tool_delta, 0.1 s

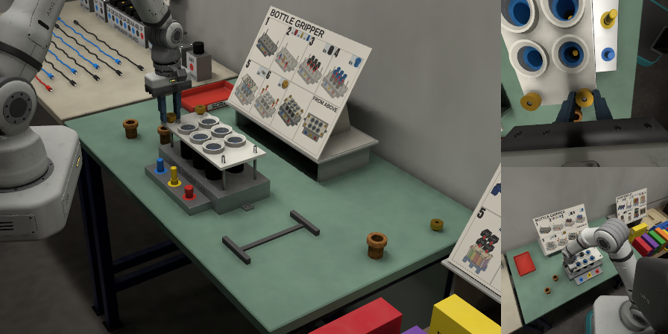R -205 768 1606, 0 100 0, -83 0 -56, 28. Base. Camera 1731, 0 50 87, 100 -1 0

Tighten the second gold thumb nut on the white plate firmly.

R501501500500500560472 B500500500
